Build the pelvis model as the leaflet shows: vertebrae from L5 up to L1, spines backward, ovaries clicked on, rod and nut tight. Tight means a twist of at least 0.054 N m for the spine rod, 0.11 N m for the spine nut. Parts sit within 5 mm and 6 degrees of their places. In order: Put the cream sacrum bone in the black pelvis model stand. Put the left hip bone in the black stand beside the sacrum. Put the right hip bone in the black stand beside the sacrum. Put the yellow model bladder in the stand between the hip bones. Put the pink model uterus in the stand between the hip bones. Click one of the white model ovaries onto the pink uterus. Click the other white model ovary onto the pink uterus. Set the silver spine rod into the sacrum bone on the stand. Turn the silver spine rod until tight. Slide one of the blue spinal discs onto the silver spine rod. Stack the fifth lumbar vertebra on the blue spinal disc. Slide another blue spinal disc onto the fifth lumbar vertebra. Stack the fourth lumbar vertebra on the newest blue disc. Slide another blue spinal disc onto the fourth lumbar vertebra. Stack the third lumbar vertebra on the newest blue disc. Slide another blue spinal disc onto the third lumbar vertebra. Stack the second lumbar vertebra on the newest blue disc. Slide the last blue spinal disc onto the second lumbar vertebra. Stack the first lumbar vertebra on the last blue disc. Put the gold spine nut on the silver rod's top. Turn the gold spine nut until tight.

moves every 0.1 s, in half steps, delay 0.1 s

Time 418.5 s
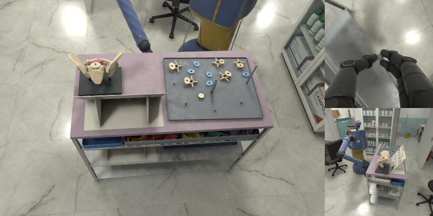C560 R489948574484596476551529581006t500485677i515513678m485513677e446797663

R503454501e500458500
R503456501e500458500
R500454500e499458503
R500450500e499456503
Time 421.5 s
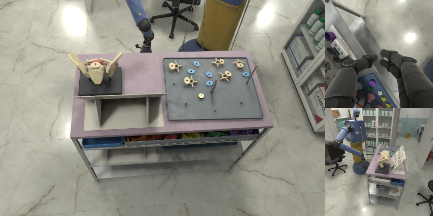C560 R489900574484596476551529581006t500485677i515513678m485513677e446749663

R503456501e499460503
R503456501e501460502
R503454501e499458503
R502450499e499454503
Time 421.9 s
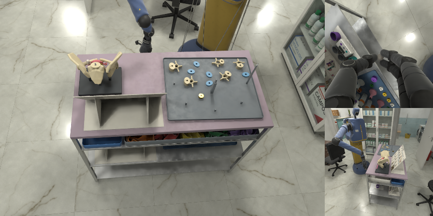C560 R489892574484596476551529581006t500485677i515513678m485513677e446742663

R500450500e499454503
R502452499e501456502
R503454501e501458502
R503452501e499456503
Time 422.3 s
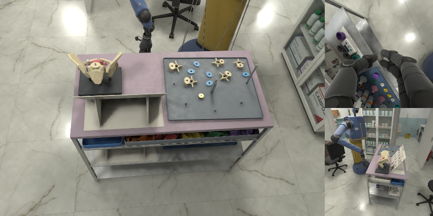C560 R489881574484596476551529581006t500485677i515513678m485513677e446729663

R503450501e499454503
R502448499e499454503
R502452499e499456503
R503454501e499456503
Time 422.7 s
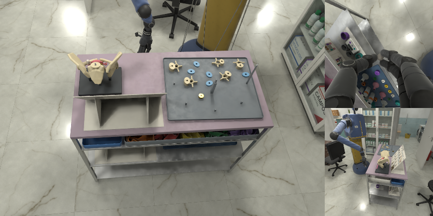C560 R489870574484596475551529581006t500485677i515513678m485513677e446719663

R503454501e499456503
R502446499e499452503
R502448499e499454503
R503452501e499456503
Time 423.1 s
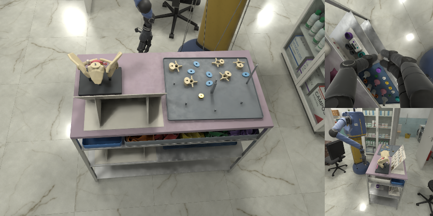C560 R489860574484596475551529581006t500485677i515513678m485513677e446709663

R503452501e499456503
R503452501e499456503
R503450501e499454503
R503452501e499456503
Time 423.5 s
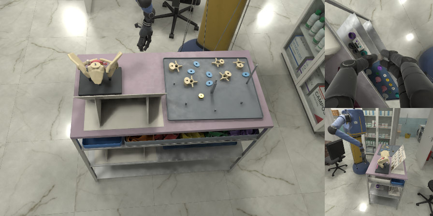C560 R489851574484596476551529581006t500485677i515513678m485513677e446699663

R502452499e499456503
R502452499e499456503
R502452499e499454503
R503452501e499456503
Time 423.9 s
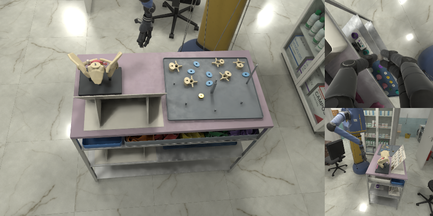C560 R489841574484596476551529581006t500485677i515513678m485513677e446690663

R503454501e499456503
R503460501e500460500
R503468501e500468500
R503474501e499476503
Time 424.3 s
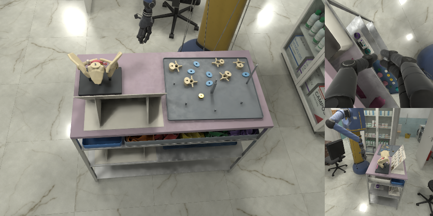C560 R489833574484596476551529581006t500485677i515513678m485513677e446683662

R503480501e499484503
R503486501
hold
hold
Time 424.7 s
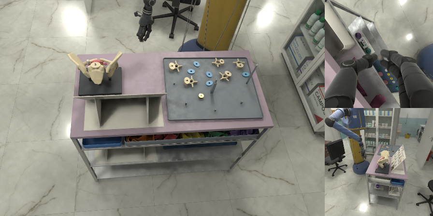C560 R489829574484596476551529581006t500485677i515513678m485513677e446679662

hold
R502488504500502500500
R501476511500506500500
R501460522500512500500
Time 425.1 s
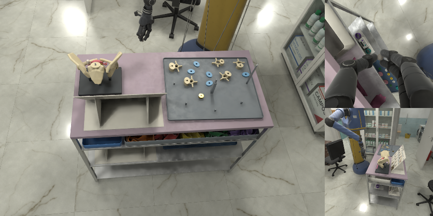C560 R489827575484596476552529580006t500485677i515513678m485513677e446678663

R498446535502520499500
R498426547502526499500e483458536
R493412556502530499500t500505498e483448541
R490408558502532499500t500506498m500496499e486446541
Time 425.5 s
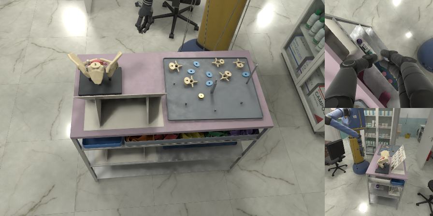C560 R487813585481596479566528570006t500485677i515513678m485513677e442669671

R489410560503534501500
R488410558503534501500
R488412558503532501500
R489410556503532501500i500496499
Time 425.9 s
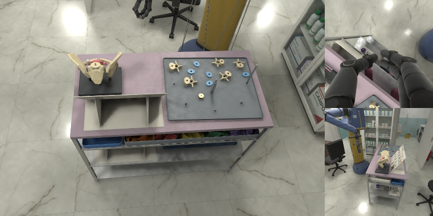C560 R484794597477596484581528552005t500486677i515513678m485513678e439659681

R490412550503532501500e493446529
R493422542501530502500e496452522
R495434534502524504500e500458521
R497454524504516503500
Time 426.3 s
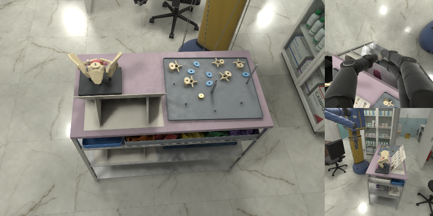C560 R481778607473596488589529534005t500486677i515513678m485513678e438649688

R500472513503510501500
R504488507503506501500
Rt500503498i500497499m500497499
hold
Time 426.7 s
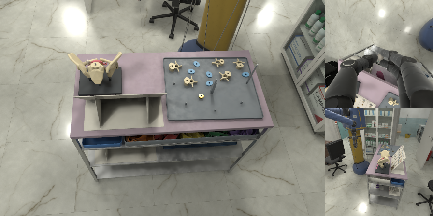C560 R481774609472596491591529530005t500486677i515513678m485513678e439646687

hold
hold
hold
R505496502
R507496501
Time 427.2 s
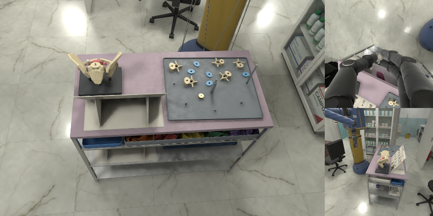C560 R481774609472596491591529530005t500485676i515513678m485513678e439646687

hold
hold
hold
B501499502
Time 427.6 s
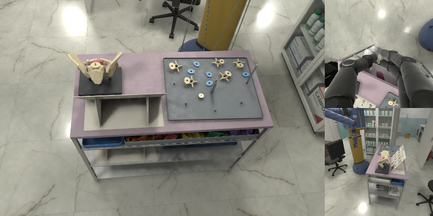C560 R481774609472596491591529530005t500485676i515513678m485513678e439646687

B502497507
B503494514
B505490522
B507487529
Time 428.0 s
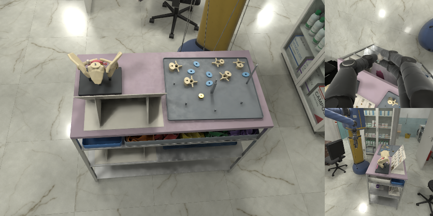C560 R482774605472596490590529533005t500485676i515513678m485513678e436646679

B509484537
B511481544
B512478550
B514475557
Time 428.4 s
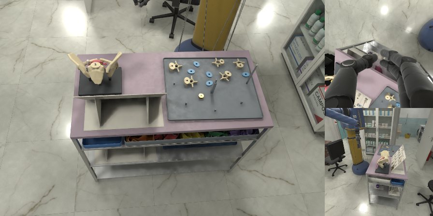C560 R483774588474596487585529543005t500485676i515513678m485513678e429646655

B516473562
B517471566
B518470571
B519468576
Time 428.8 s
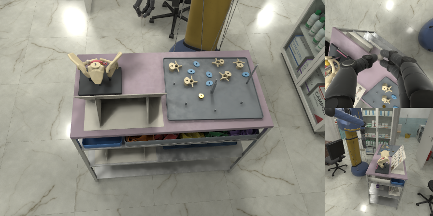C560 R490774562477596482576529558005t500485676i515513678m485513678e425646616

B520466579
B521466580
B522464584
B522464584
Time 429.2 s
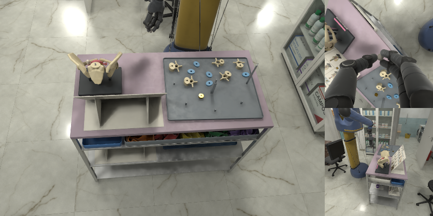C560 R507774532482596477560529575005t500485676i515513678m485513678e430646568

B522464584
B521464583
B521464583
B521465582
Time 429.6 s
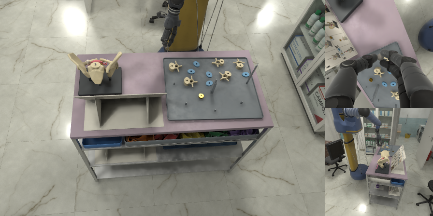C560 R531774506488596474539529587005t500485676i515513678m485513678e448646520

B520467578
B520468576
B519469571
B517471568
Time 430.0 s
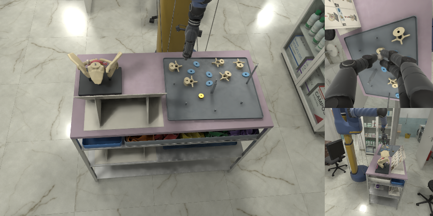C560 R555774489494596472520529594005t500485676i515513678m485513678e467646492

B515473562
B514475557
B513478550
B511481544
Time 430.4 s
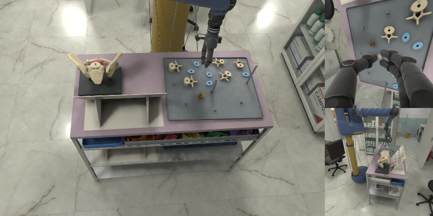C560 R582774477500596471500529596005t500485676i515513678m485513678e498646459

B509484538
B507487530
B505490522
R500496504499500498500 B504493515
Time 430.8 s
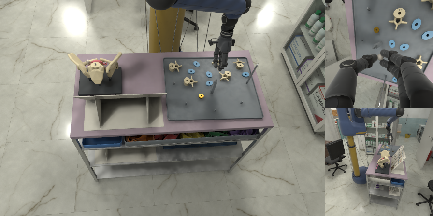C560 R597774474502596471490529595005t500485676i515513678m485513678e513646448

B502497508
R499498503
hold
hold
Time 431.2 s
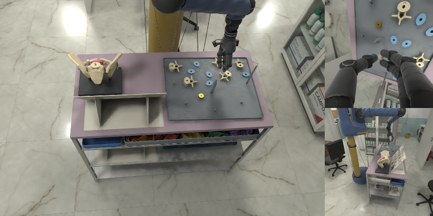C560 R600774473504596471489529595005t500485676i515513678m485513678e515646447

hold
R488498502
R470496503500502500500
R441494504502504499500
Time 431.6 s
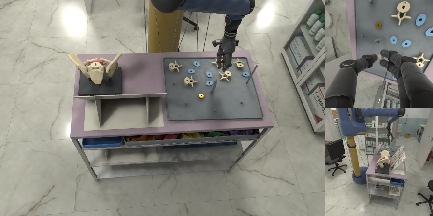C560 R599774473504596471489529595005t500485676i515513678m485513678e514646447

R416492504502504499500
R401492496502506499500
R394490488504506498500e352506537
R395486485504506498500e344504551
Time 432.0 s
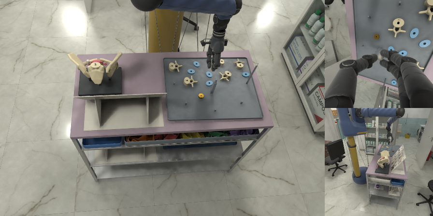C560 R582773472503596472492528596005t500485676i515513678m485513678e493648450

R396482487504506500500t500503499m500496498e347506561
R399482488504506500500
R401484489504506498500
R401480489502506499500
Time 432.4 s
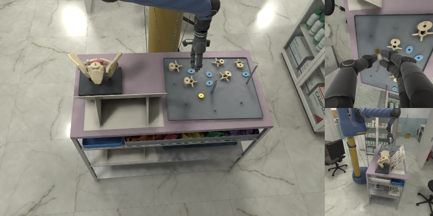C560 R557770468504597476497525597005t500485676i515513678m485513677e453650466

R400472490503506501500
R401468493503506501500
R403468497503506501500t500504499m500497499
R401468501501506502500i500496499m500496499
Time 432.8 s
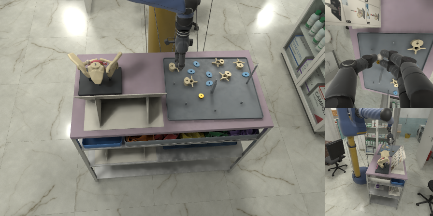C560 R535765465504597478501522597005t500485676i515513678m485513677e426655487

R400468503500506500500t500505499
R396466505501506502500
R396462505501506502500
R396464505501506502500
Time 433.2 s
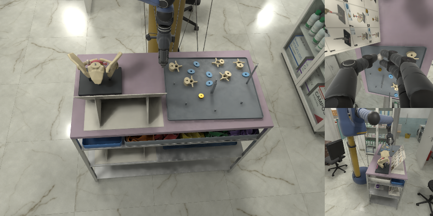C560 R513758465503598479505521598005t500485677i515513679m485513678e406662512

R396466508e436508622
R395468511499504503500e446490617
R394470513499506503500e450486619
R396472517499506503500e458490617
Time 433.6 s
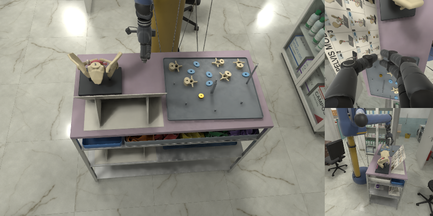C560 R490751466502598479509521597005t500485677i515513679m485513678e393662538

R394474522499506503500t500504499m500497499
R394482527497506504500t500504498
R392490528497506504500t500503499i500497499e476504621
R394502531497506504500e486510614
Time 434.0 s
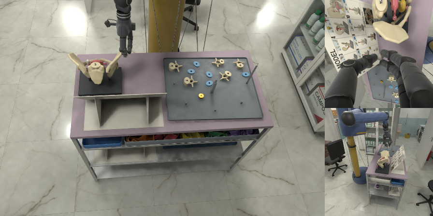C560 R466747471500598478512522597005t500485677i515512679m485513678e386661564

R401516535497506504500e491518611
R418536534497506504500e492492597
R439558530497506504500e494446566
R461558521t500504498e495424530
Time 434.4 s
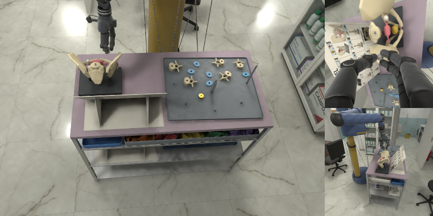C560 R448751476497597477516523596005t500485677i515512679m485513678e385661581

R483544511499502503500e500434504
R499526503t500505498m500496499e499458494
R504510500498500501500i500496498e501484493
hold
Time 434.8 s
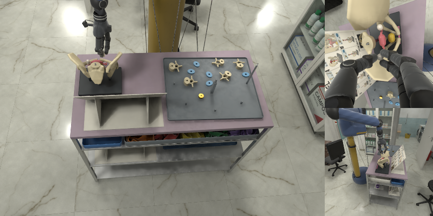C560 R442761479495597477517524596005t500485677i515512679m485513678e384647583

Rt500503499i500498499m500497499
hold
hold
hold
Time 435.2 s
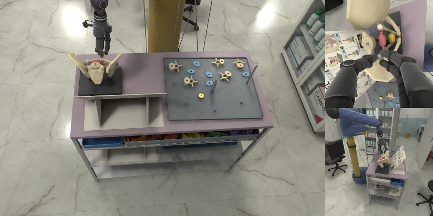C560 R442762479495597476517525595005t500485677i515512678m485513678e384647584

R505500497
R506500494
R507498496
hold
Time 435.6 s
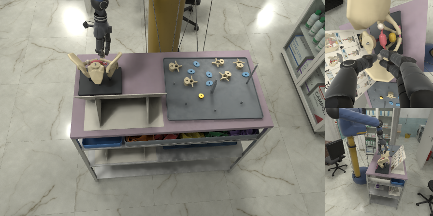C560 R442762479495597476517525595005t500485677i515512678m485513678e384647583

hold
hold
R504510503
R505524504
R505530504
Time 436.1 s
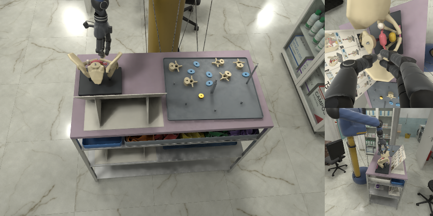C560 R442764479495597476517524595005t500485677i515512678m485513678e384648582

R503528501e499520498
R502526504e499522498
R502522504
R502518504
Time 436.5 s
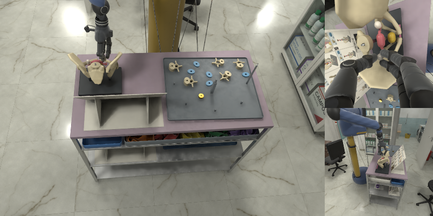C560 R442770480495597476517524595005t500485677i515512678m485513678e384651582

R504512503
R504508503
R504504503
hold
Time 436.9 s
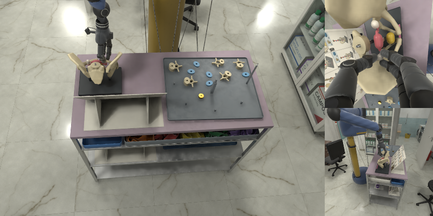C560 R442773480495597476517524595005t500485677i515512678m485513678e384651582

hold
hold
R504498498t500505498i500497499m500496498
R505498497
R507498496
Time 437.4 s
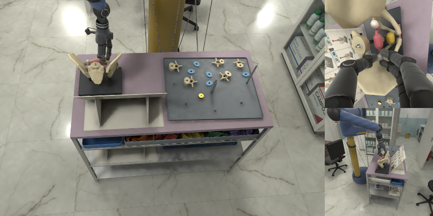C560 R442773480495597476517525595005t500485677i515512678m485512678e384651581

R507500496
R505502497t500505498
R502502499
R500502500
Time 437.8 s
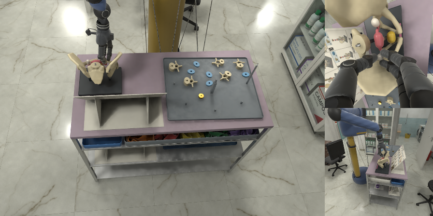C560 R443774479495597476517525595004t500485677i515512678m485512677e384651580

R503502501
R503502501
hold
hold
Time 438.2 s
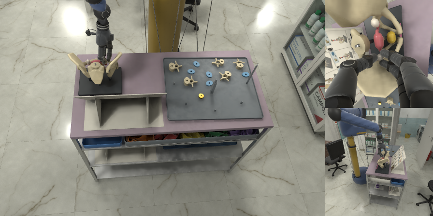C560 R443775479495597476517525595004t500485677i515512678m485512677e384652580

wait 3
R503496501
hold
hold
R503498501
hold
Rt500507497i500496499m500495498
R502502499t500509496i500494498m500493498
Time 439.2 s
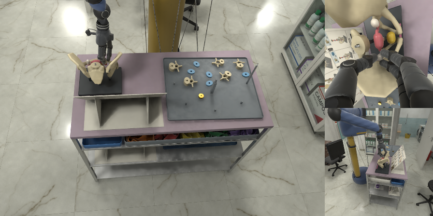C560 R443775479495597476517525595004t500485677i515512678m485512677e384651580

R500506500e498514501
R503508501t500509496m500493497
R504508503
R504502503t500510496i500493498m500492497
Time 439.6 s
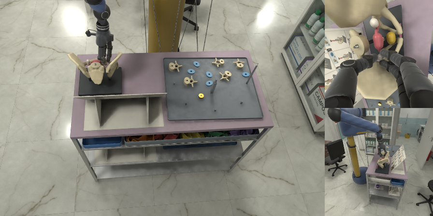C560 R443776480495597476517525595003t500486676i515511678m485512677e384653581

R503494501t500511495i500492497m500491496
R502488499t500513495i500491497m500490496
R502486499t500511495i500491496m500493497
R504488500t500508497i500493497m500495498
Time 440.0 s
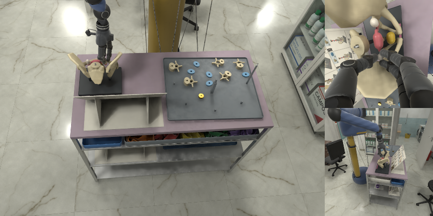C560 R442775480495597476517524595002t500487676i515511678m485512677e384652581

R504492500
hold
Rm500494498
hold
R503504501
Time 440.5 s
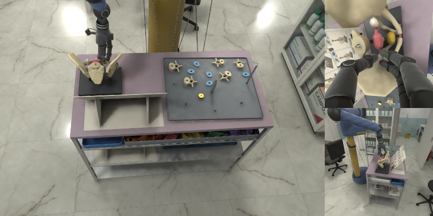C560 R442774480495597476517525595003t500487676i515511678m485512677e384651581

R503510501
Rt500504498i500497498m500498499
R503500501t500497499i500504499m500504500
Rt500492500i500509500m500509501
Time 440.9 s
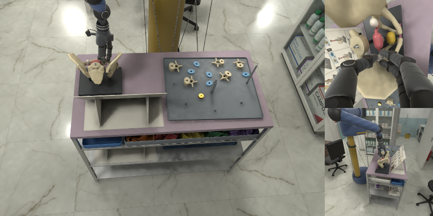C560 R442776480495597476517524595003t500486676i515512678m485512677e384652580

Rt500491501i500509500m500509501
Ri500508501m500508501
Ri500503500m500503500
Rt500499500
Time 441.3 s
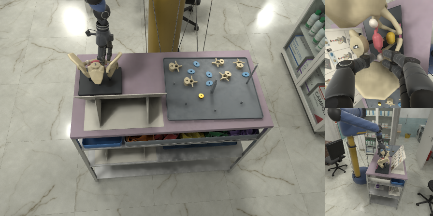C560 R442776480495597476517525595021t500478677i515521678m485522678e384652581

R504494500m500499500
R504484500e498504501
R504468500e499496503
R505444504e500480509
